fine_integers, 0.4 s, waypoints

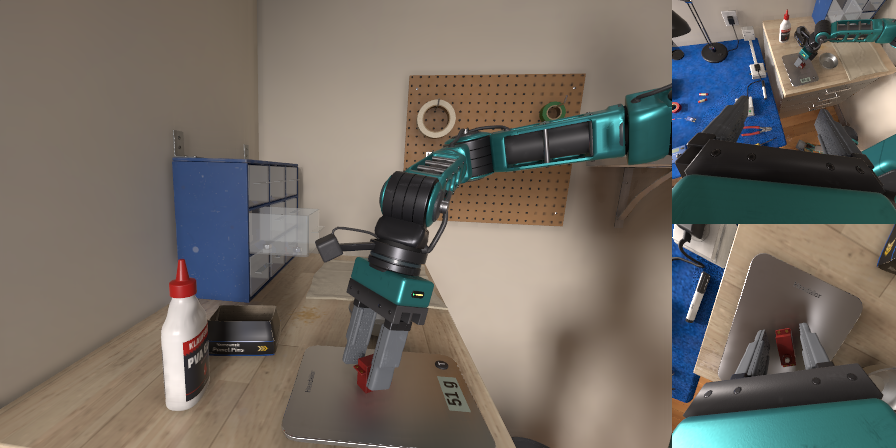R 463 -428 49, 26 -4 -97, -14 -99 0, 44. L 366 7 426, 30 -68 -67, -93 -37 -4, 94. Camera 708 -178 282, -60 -78 -17, -80 60 3
46268,-42821,4915,30896,-2161,4049,4396,36616,722,42579,20897,-14344,9633,9400

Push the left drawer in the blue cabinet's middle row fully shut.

45869,-42808,7634,30893,-2159,4045,4396,36618,715,42583,20896,-14345,9634,9400
